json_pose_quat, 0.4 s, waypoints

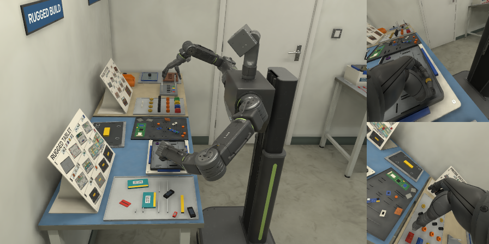R 394 -410 292, 0 0 -100, 100 0 0, 81, tips 13 -10 103, 18 89 104, 3 89 105, -11 90 102, -24 88 86. L 342 88 17, -47 -4 -88, 0 100 -4, 4, tips 15 -26 90, 15 -48 92, 6 -36 57, -8 -35 51, -18 -34 46. Base. Camera 434 1302 875, -6 -89 -46, -100 5 3
{"right": {"position": [0.394, -0.410, 0.292], "rotation": [0.002, -0.707, -0.707, 0.000], "gripper": 0.081, "thumb": [0.013, -0.010, 0.103], "index": [0.018, 0.089, 0.104], "middle": [0.003, 0.089, 0.105], "ring": [-0.011, 0.090, 0.102], "little": [-0.024, 0.088, 0.086]}, "left": {"position": [0.342, 0.088, 0.017], "rotation": [0.240, -0.005, -0.971, 0.021], "gripper": 0.004, "thumb": [0.015, -0.026, 0.090], "index": [0.015, -0.048, 0.092], "middle": [0.006, -0.036, 0.057], "ring": [-0.008, -0.035, 0.051], "little": [-0.018, -0.034, 0.046]}, "base": [0.000, 0.000, 0.000]}

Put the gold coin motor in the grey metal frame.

{"left": {"gripper": 0.002, "index": [0.015, -0.049, 0.092]}}
